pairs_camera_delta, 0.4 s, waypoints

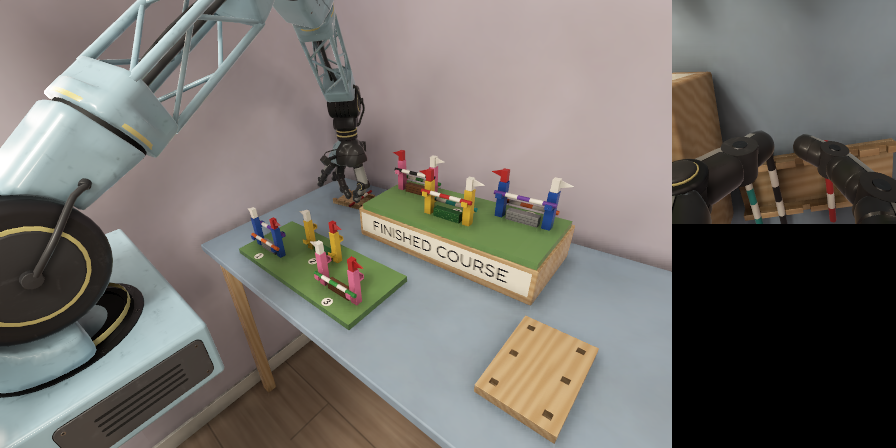R 50 -95 1064, 10 86 50, -63 -34 70, 15, tips 0 -21 176, 30 124 157, 0 18 178, -30 124 157. Base. Camera 544, -12 -86 -50

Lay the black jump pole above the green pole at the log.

position x=+88 y=-12 z=+68 rotation rx=-1.3 ry=-10.3 rz=-7.0 grip=-1 thumb thumb_x=+0 thumb_y=+0 thumb_z=+0 index index_x=+0 index_y=+0 index_z=+0 middle middle_x=+0 middle_y=+0 middle_z=+0 ring ring_x=+0 ring_y=+0 ring_z=+0 | base forward=+0 left=+0 turn_left=+0.0
